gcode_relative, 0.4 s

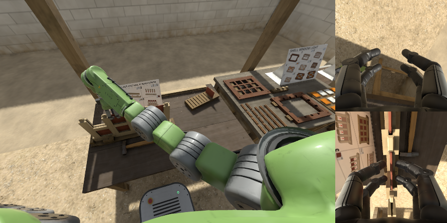R 569 175 992, -1 0 -100, -100 -1 1, 17, tips 18 -17 146, 18 16 146, -18 16 147, -18 -16 146. L 278 787 903, 5 14 -99, 94 34 9, 42, tips 18 29 146, 18 -30 147, -18 -29 147, -18 29 147. Base. Head -14 53. Camera 106 -14 1548, 59 -15 -80, -24 -97 0

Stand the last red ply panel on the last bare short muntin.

T1 G91 G1 X-0.7 Y0.1 Z14.9 A0.0 B0.0 C0.0 S18.4
T2 G91 G1 X0.0 Y0.0 Z0.0 A0.0 B0.0 C0.0 S42.5
